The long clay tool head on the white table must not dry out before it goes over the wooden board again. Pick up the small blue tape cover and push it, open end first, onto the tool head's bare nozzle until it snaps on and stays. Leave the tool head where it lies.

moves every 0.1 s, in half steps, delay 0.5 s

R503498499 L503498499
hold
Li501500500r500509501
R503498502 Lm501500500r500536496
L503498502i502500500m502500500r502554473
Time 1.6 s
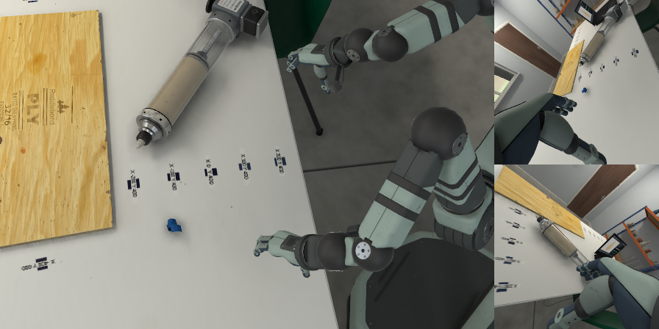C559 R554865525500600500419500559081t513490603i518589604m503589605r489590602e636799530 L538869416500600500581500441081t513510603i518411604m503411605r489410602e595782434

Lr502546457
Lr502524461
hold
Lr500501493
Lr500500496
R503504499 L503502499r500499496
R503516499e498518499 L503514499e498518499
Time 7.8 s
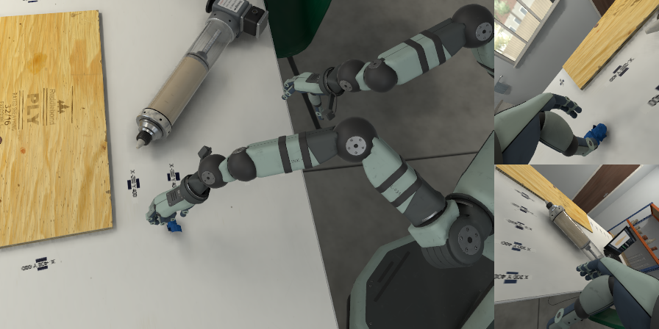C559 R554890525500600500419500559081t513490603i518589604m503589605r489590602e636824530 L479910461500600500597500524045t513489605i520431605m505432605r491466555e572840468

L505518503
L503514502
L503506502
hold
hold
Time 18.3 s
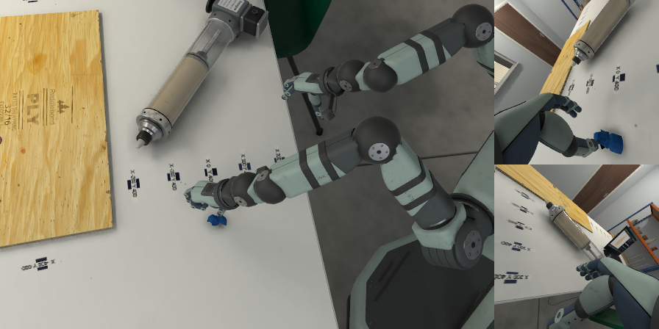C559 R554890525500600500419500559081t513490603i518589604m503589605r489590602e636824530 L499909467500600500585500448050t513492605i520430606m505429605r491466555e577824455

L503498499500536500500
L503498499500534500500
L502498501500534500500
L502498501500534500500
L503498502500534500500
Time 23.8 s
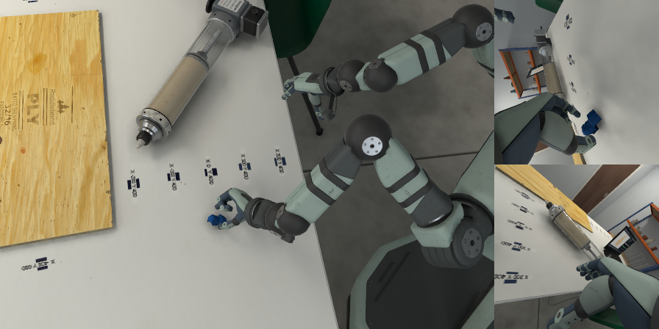C559 R554890525500600500419500559081t513490603i518589604m503589605r489590602e636824530 L506917466432573490514500401024t513486604i513436605m506463562r491466555e575830462

hold
Lt500498500i500502500
Lt500495500i500505500
Li500505500
Lt500496500i500505500
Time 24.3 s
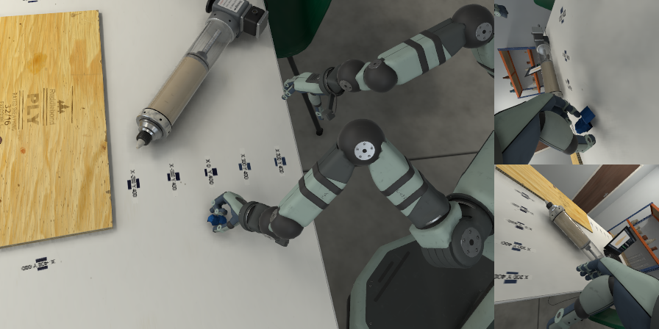C559 R554890525500600500419500559081t513490603i518589604m503589605r489590602e636824530 L504919465432573490514500401023t513485604i513436605m506463562r491466555e573832461

Lt500496500i500506500
Lt500496500
Lt499496500i500506500
Lt499496500i500506500
Lt500498500i500502500
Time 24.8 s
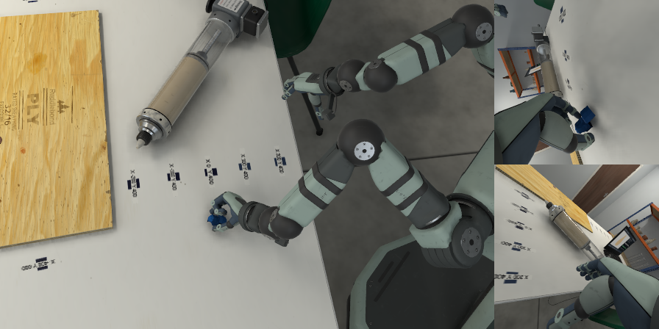C559 R554890525500600500419500559081t513490603i518589604m503589605r489590602e636824530 L504920465432573490514500401017t513481604i513440605m506463562r491466555e573832461

Lt501496499i501505498
Lt501492498i501509497m500500497r500500498
Lt501490497i502510496
Lt501489497i502510497r500500497
Lt501487496i502512496m500500497
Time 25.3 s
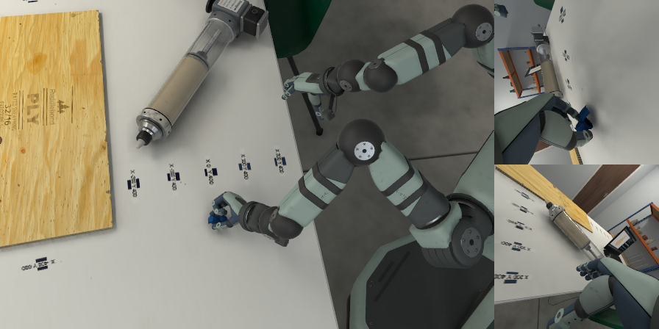C559 R554890525500600500419500559081t513490603i518589604m503589605r489590602e636824530 L504919465432573490514500401010t512478605i513446606m506463562r491466555e574832461

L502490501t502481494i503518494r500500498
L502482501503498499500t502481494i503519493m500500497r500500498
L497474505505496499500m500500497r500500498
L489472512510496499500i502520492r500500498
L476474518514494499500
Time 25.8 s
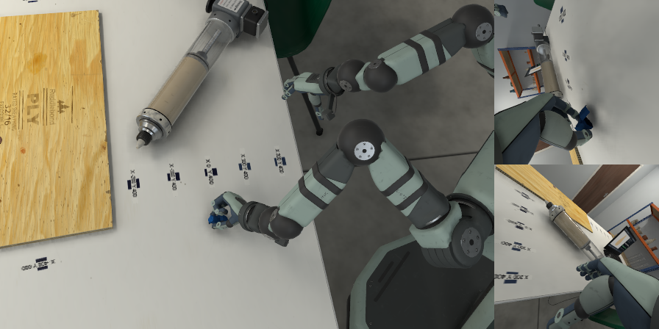C559 R554890525500600500419500559081t513490603i518589604m503589605r489590602e636824530 L504919465432573490514500401008t513476604i513447605m506463559r491466553e574832461

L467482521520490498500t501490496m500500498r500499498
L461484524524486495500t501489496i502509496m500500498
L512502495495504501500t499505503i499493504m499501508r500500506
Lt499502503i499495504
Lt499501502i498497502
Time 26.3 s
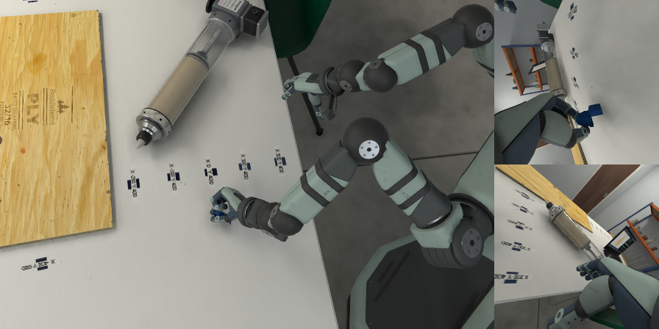C559 R554890525500600500419500559081t513490603i518589604m503589605r489590602e636824530 L502914467433574493517505402000t514466602i515459602m506463555r492466550e575829460

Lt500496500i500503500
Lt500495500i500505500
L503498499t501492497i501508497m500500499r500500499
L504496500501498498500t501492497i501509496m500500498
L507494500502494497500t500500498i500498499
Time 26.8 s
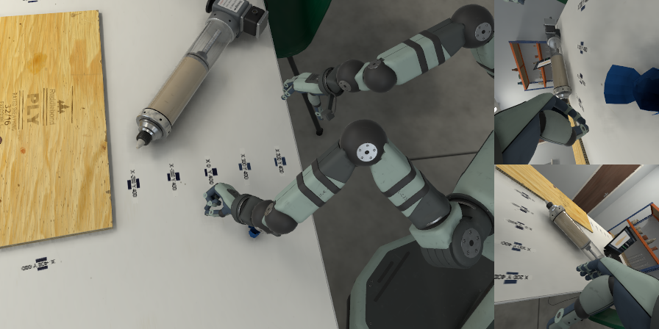C559 R554890525500600500419500559081t513490603i518589604m503589605r489590602e636824530 L500913468433574494518508402000t513469604i514453606m505464561r492466554e575829460

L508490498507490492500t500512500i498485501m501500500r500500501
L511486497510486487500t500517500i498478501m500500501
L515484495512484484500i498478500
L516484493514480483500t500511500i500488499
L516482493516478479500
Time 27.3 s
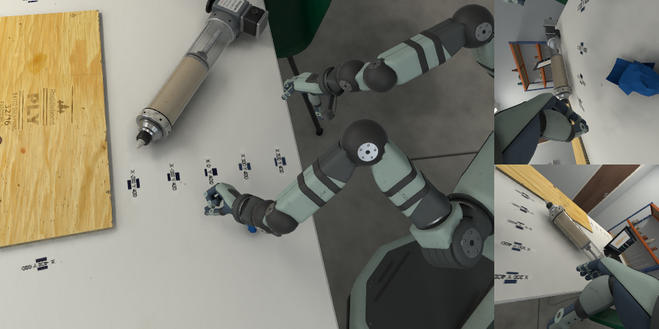C559 R554890525500600500419500559081t513490603i518589604m503589605r489590602e636824530 L500913468434575494519509402000t512467604i514459605m505464561r492466554e575829460

L516484493516478479500
L517486491516476479500
L517486491516476479500
L517486491515478478500
L516486493516478479500
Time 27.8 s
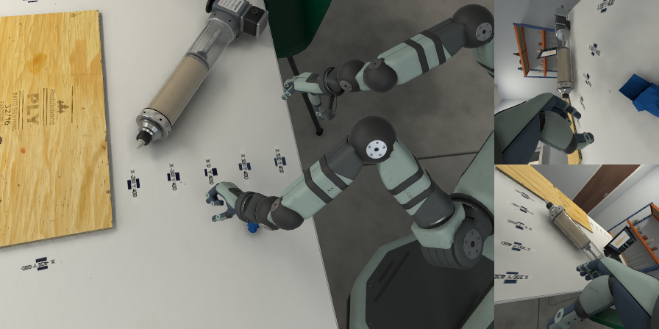C559 R554890525500600500419500559081t513490603i518589604m503589605r489590602e636824530 L504911467446584493536515408021t512484604i513437606m505464562r492466555e579824459

L517490491516478479500
L517492491516478479500
L517494491516476479500
L516494493516476479500
L517496491515478478500
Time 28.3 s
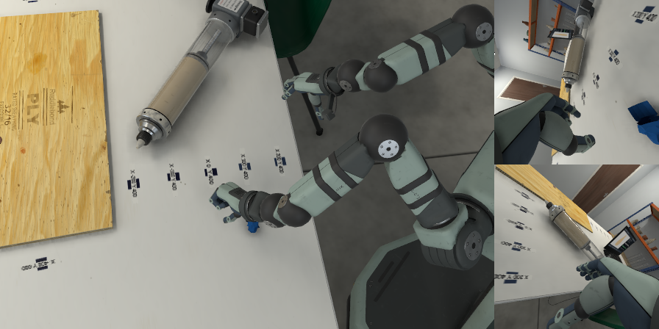C559 R554890525500600500419500559081t513490603i518589604m503589605r489590602e636824530 L508907464465594497558519421022t512485604i513437605m505464562r492466555e583820456

L517500491515478478500
L516502493516478479500
L516504493516478479500
L517504491516476479500
L515504490516476479500
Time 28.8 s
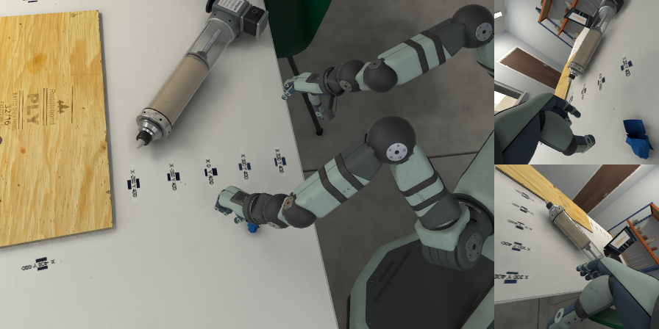C559 R554890525500600500419500559081t513490603i518589604m503589605r489590602e636824530 L512906462484598507577517438022t512485604i513437605m505464562r492466555e585817453

L516508488516478479500
L518510489516478479500
L517510491516478479500
L517512491516478479500e488506489
L517514491515478478500
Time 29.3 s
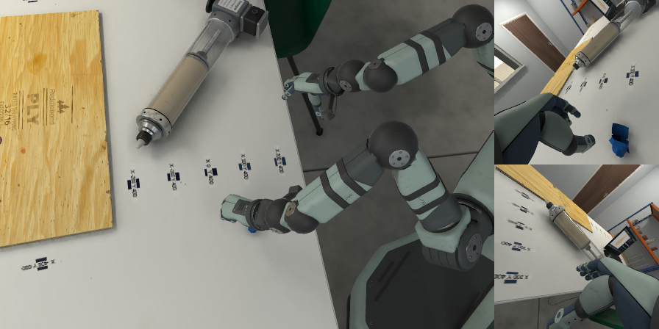C559 R554890525500600500419500559081t513490603i518589604m503589605r489590602e636824530 L517907460501598521591508459022t512485604i513437605m505464562r492466555e584816448

L517514491514480480500
L516510493512482484500
L513506494510486487500
L509504496507490492500
L505502499
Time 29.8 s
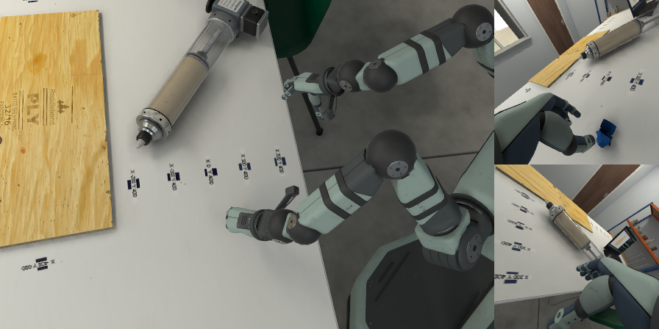C559 R554890525500600500419500559081t513490603i518589604m503589605r489590602e636824530 L521910458513593535597496476022t512485604i513437605m505464562r492466555e583816445

hold
L502498501500500500500
hold
Lt501498500i500502500
L503502502t501495500i500504500r500500499
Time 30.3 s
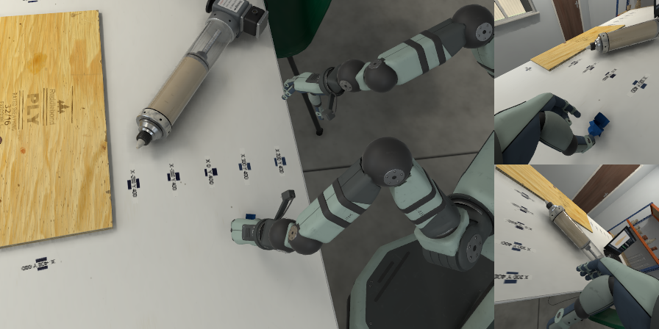C559 R554890525500600500419500559081t513490603i518589604m503589605r489590602e636824530 L524913457519586547598483491022t512485604i513437605m505464562r492466555e581817441

L505506503t500499500i499500500r500501500
L506510506t500499500i500501500r500501500
L504512509r500500501
L506516510
L507516511
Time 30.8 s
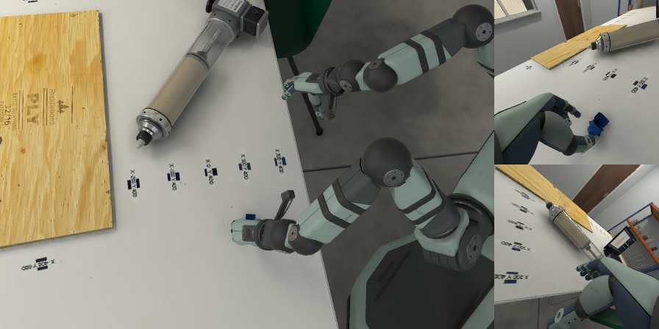C559 R554890525500600500419500559081t513490603i518589604m503589605r489590602e636824530 L524913457519586547598483491022t512485604i513437605m505464562r492466555e581817441

L506514510
L506512510
L505510507
L504506505
L503502502
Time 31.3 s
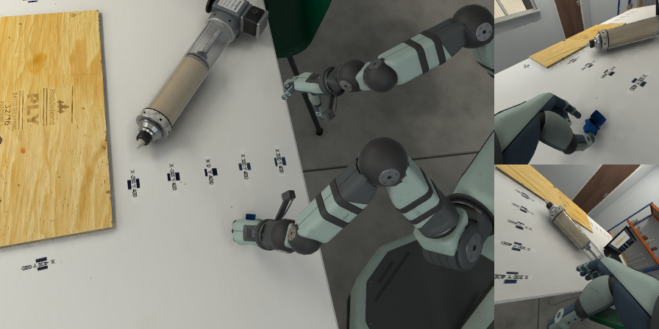C559 R554890525500600500419500559081t513490603i518589604m503589605r489590602e636824530 L525917459519586547598483491019t513483604i513439605m505464562r492466556e579818442

hold
hold
Lt500496500i500504500
Li500505500
Lt500496500
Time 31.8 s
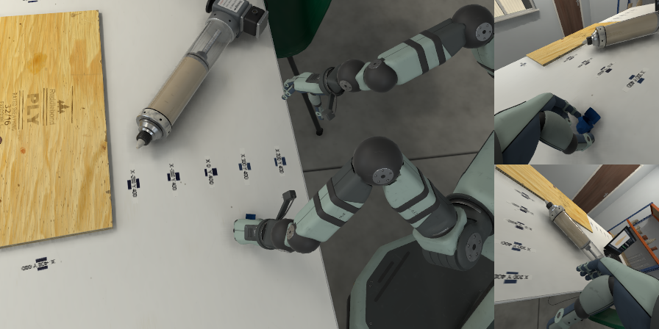C559 R554890525500600500419500559081t513490603i518589604m503589605r489590602e636824530 L525920461519586547598483491019t513483604i513439605m505464562r492466556e577820444

Lt500496500i500505500
Lt500496500i500505500
Li500505500
Lt500496500i500505500
Lt500499500i500503499r500500499
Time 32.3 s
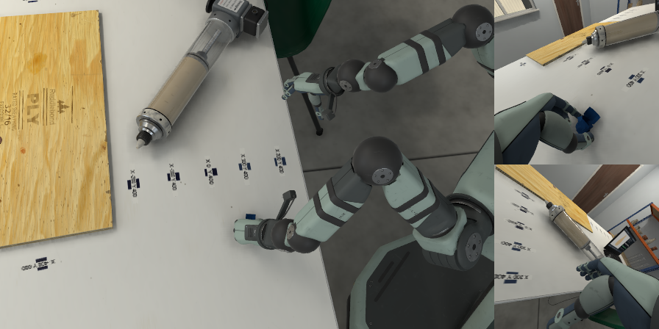C559 R554890525500600500419500559081t513490603i518589604m503589605r489590602e636824530 L526920461519586547598483491014t513480604i513442605m505464562r492466556e577820444

Lt500494499i500507498m500500498r500500498
Lt500493498m501500497r500500497
Lt500491498i501507498
Lm500500497r500500498
Li501507498m500500497r500500498
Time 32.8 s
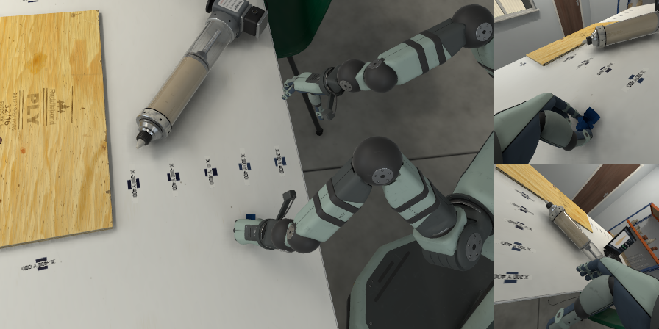C559 R554890525500600500419500559081t513490603i518589604m503589605r489590602e636824530 L526920461519586547598483491009t513477605i513446606m505464562r492466556e577820444

Lr500500498
Lm500500497r500500498
L502494501
L502488501r500499498
L495482504499500502500
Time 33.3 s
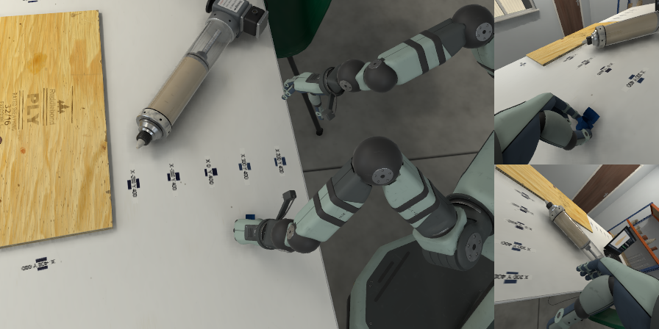C559 R554890525500600500419500559081t513490603i518589604m503589605r489590602e636824530 L526920461519586547598483491008t513476604i513448605m505464558r492466553e577820444

L486480508499502506500m500499499r500499498
L475482516498504512500
L466486520496504516500
L458488522495504518500
L449486524495504520500
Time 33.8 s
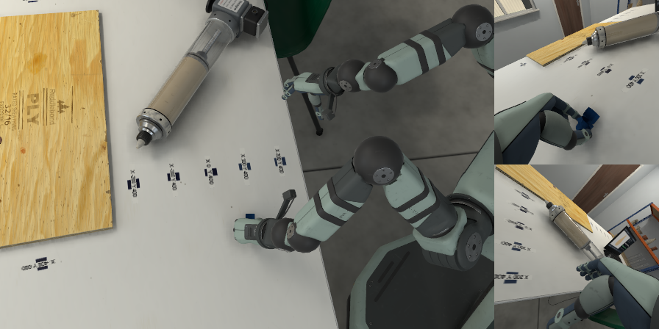C559 R554890525500600500419500559081t513490603i518589604m503589605r489590602e636824530 L525919461519586547598483491008t513476605i513448605m505464555r492466550e579819444

L448488523494504522500
L447488525494504522500
L445490524496504523500
L446490522496506523500
L447492520494506522500
